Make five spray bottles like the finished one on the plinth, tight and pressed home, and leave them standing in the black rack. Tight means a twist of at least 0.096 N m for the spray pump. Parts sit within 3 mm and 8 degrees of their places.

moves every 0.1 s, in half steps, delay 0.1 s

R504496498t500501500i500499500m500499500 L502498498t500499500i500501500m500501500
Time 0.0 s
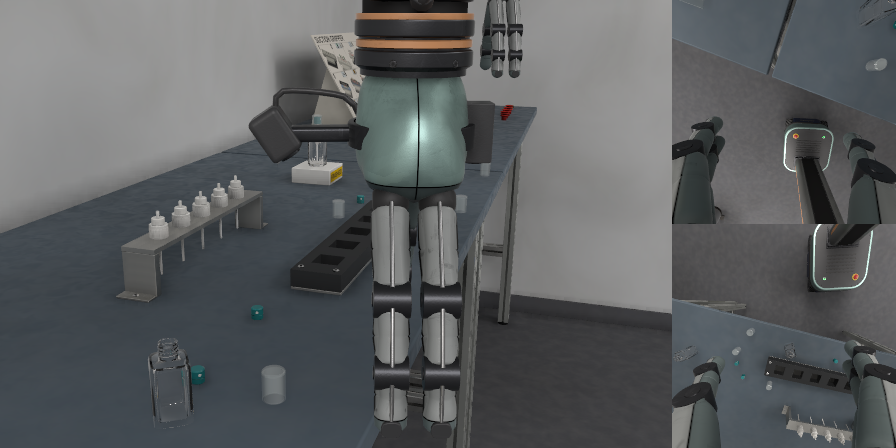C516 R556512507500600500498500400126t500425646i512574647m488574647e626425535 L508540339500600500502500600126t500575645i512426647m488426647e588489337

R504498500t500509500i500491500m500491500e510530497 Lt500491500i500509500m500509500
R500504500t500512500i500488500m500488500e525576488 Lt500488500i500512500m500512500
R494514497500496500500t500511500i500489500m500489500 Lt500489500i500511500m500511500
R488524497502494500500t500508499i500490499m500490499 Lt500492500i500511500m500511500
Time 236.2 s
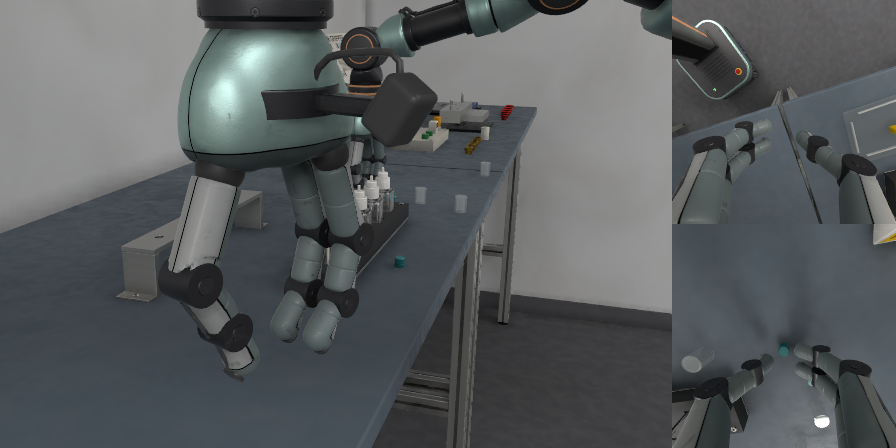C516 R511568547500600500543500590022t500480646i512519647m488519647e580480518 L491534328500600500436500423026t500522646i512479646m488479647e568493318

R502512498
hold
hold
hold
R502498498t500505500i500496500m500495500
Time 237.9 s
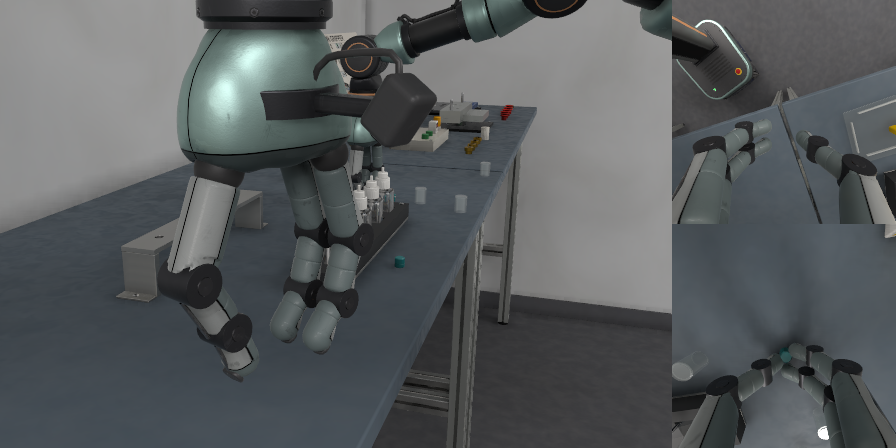C516 R511571547500600500543500590000t500491645i512513647m488503644e578481516 L491534328500600500436500423026t500522646i512479646m488479647e568493318

R503464484i500489496m500499500
R503450464
R504440438
R506436416500498502500
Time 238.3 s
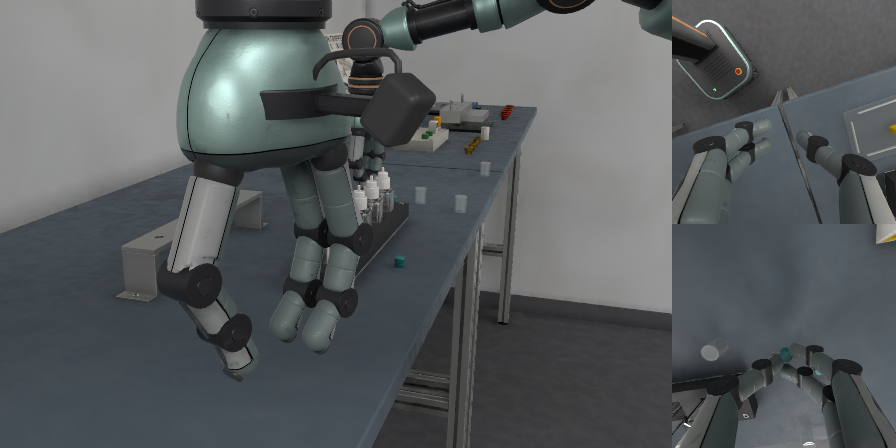C516 R512562542500600500543500590000t500491645i512513647m488502644e583479519 L491534328500600500436500423026t500522646i512479646m488479647e568493318

R507438402
R505440398
R504446394498498498500
R505452396
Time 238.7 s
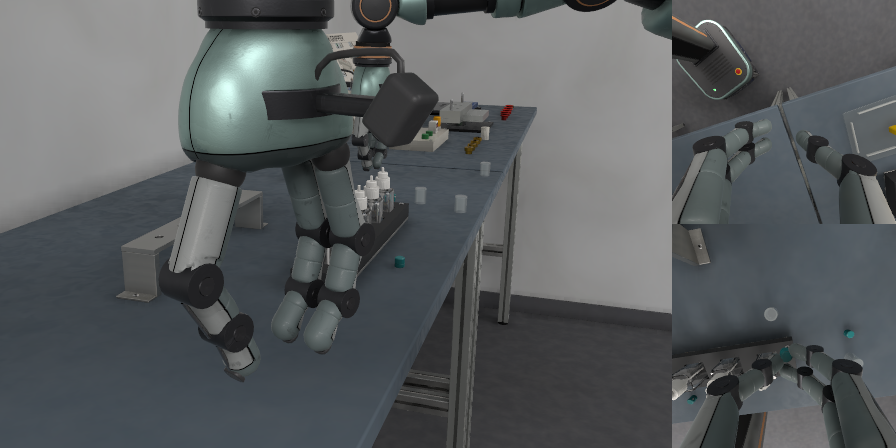C516 R513549521499600501542500591000t500491645i512513647m488502644e592479519 L491534328500600500436500423026t500522646i512479646m488479647e568493318

R505462398498498500500
R506474408
R506492434
R503508464
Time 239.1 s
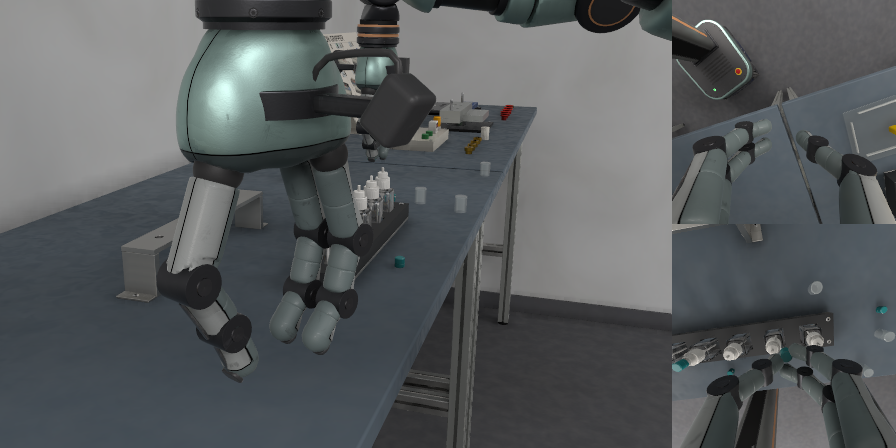C516 R513543501499600500540500591000t500491645i512513647m488502644e593486509 L490534328500600500436500423026t500522646i512479646m488479647e568493318

R501510486
hold
hold
R502498500
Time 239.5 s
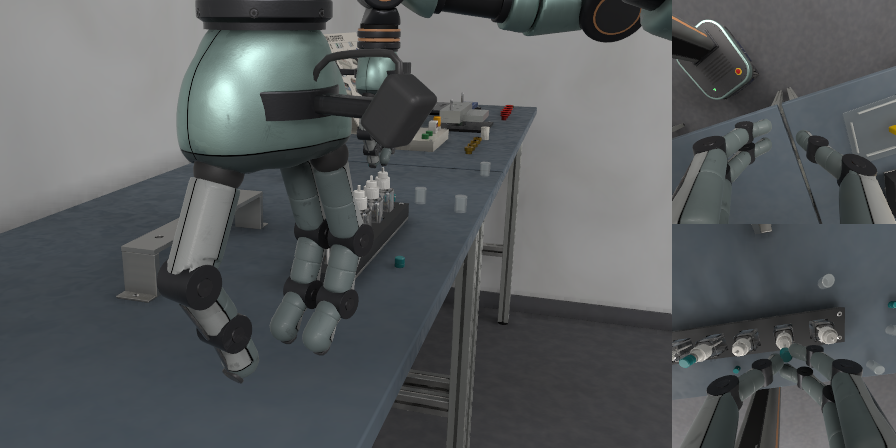C516 R513544498500600500540500591000t500491645i512513647m488502644e593490504 L490534328500600500436500423026t500522646i512479646m488479647e568493318

R502498498502500500500
R500502496508500501500
R499506494514500501500
R500508496
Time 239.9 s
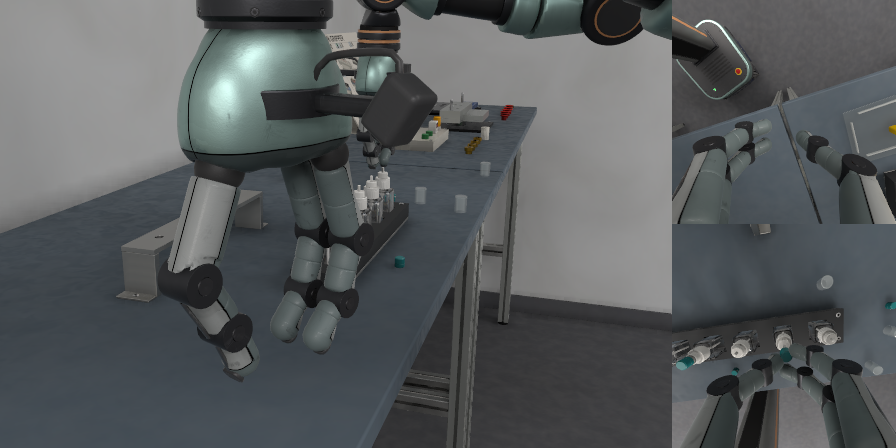C516 R513545498499600504540497591000t500491645i512513647m488502644e593491502 L491534328500600500436500423026t500522646i512479646m488479647e568493318

R502508498t500506497i500488495
R502510500502500502500
R502512500
R502512500
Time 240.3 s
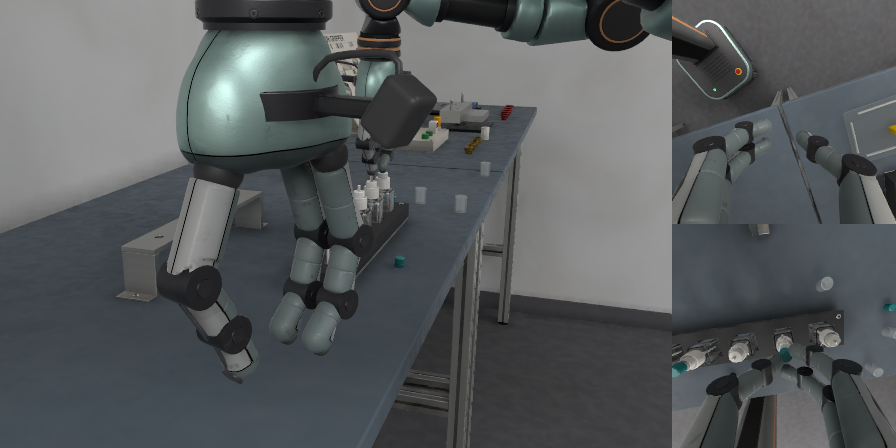C516 R513548498498600507540494591000t500491645i512513647m488502644e594493497 L491534328500600500436500423026t500522646i512479646m488479647e568493318

R502508500
hold
hold
R502504500
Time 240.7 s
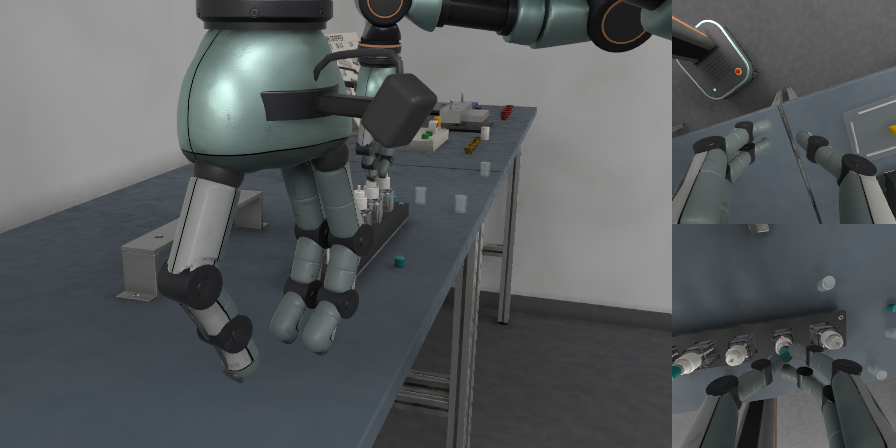C516 R513549498498600507540494591000t500491645i512513647m488502644e594493496 L491534328500600500436500423026t500522646i512479646m488479647e568493318

R502510500t500509497i500487495m500498499
Rt500510496i500486494m500497498
hold
R502498500
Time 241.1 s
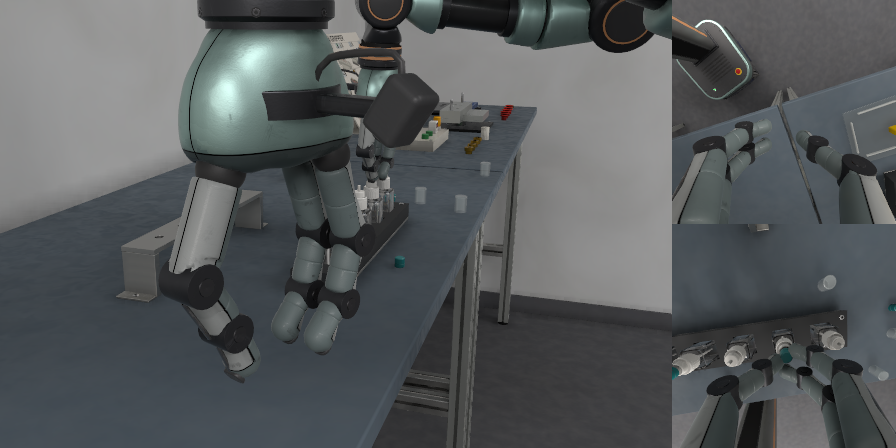C516 R513549497498600507540494591000t500491645i512513647m488501643e594493496 L491534328500600500436500423026t500522646i512479646m488479647e568493318

R502494500
R502490500
R502488500
R502490500
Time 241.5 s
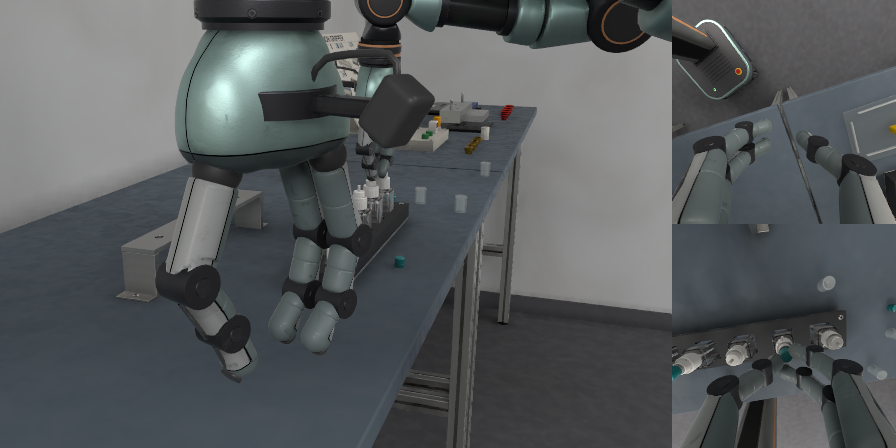C516 R513548498498600507540494591000t500491645i512513647m488501643e594493496 L490534328500600500436500423026t500522646i512479646m488479647e568493318

hold
hold
hold
R502504500t500505498i500493497m500499500
R502508500t500499500i500499500m500499500
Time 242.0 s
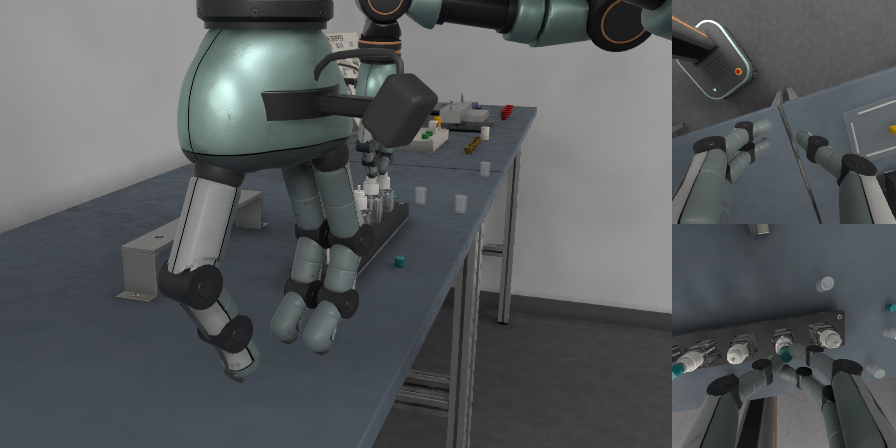C516 R513548498498600507540494591000t500491645i512513647m488501643e594493497 L491534328500600500436500423026t500522646i512479646m488479647e568493318

R504506500t500498500i500501500m500502500
Rt500497500i500502500m500503500
Rt500497500i500504500m500505500
Rt500492500i500508500m500512502
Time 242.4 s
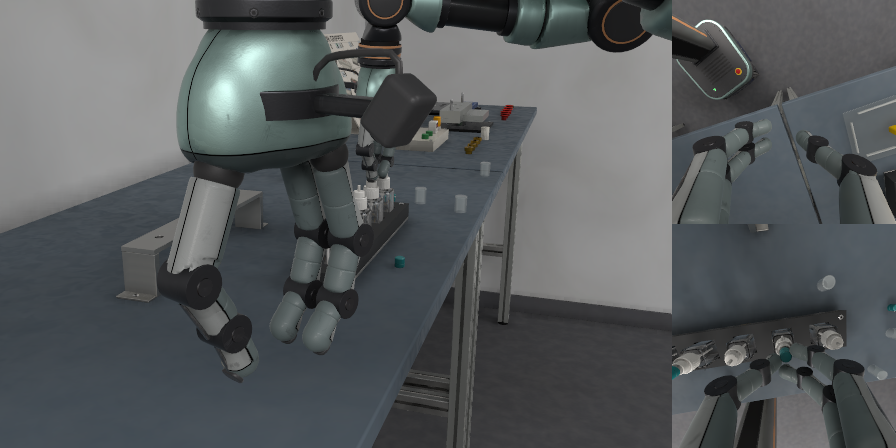C516 R513549498498600507540494591003t500489645i512515647m488502643e594493496 L491534328500600500436500423026t500522646i512479646m488479647e568493318

Ri500506499m500513502
Rt500494500i500501499m500511502
Ri500499500m500507502
R502492498m500504501
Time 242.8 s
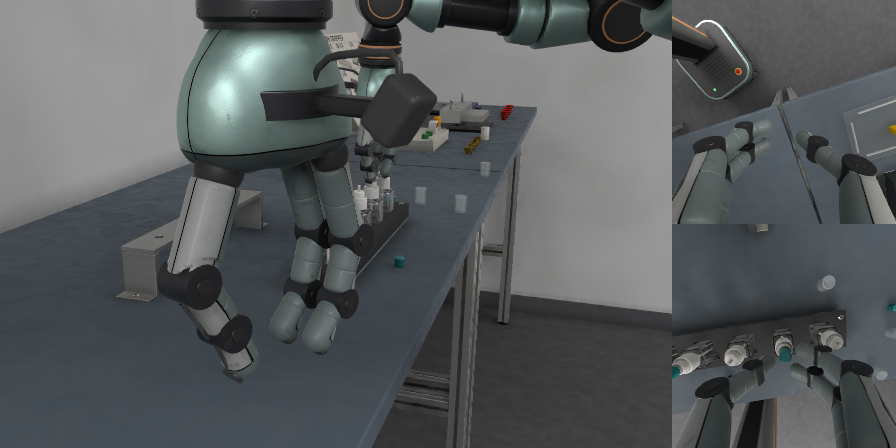C516 R513549498498600507540494591020t500481645i512521646m488514645e594493496 L491534328500600500436500423026t500522646i512479646m488479647e568493318

R502482500
R499472514
R495470534498500500500
R494490568
